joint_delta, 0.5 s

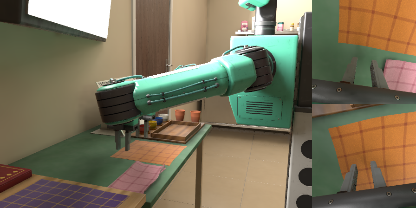R joints 78 19 -90 99 -103 87 -11, 535 2 58, 1 0 -100, -100 -2 -1, 28. L joints 75 44 -87 111 77 -86 -22, 531 185 57, 1 0 -100, -100 -2 -1, 28. Torso joints 550. Base. Camera -2 1183 423, 36 -91 -17, -93 -37 1

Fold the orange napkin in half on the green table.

R508549508434520489387500 L512385506364512491472500 T501 B500500500
